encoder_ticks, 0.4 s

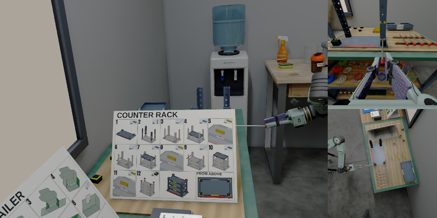R joints -16 109 114 135 154 103 -127, 696 -232 64, 95 0 -30, 0 -100 0, 13. Torso joints 617. Base. Camera 895 1106 627, 20 -92 -33, -98 -18 -7
1869,3286,3341,3585,3801,3216,601,13,617,0,0,2048

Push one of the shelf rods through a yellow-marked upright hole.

1862,3287,3343,3573,3806,3198,607,0,617,0,0,2048
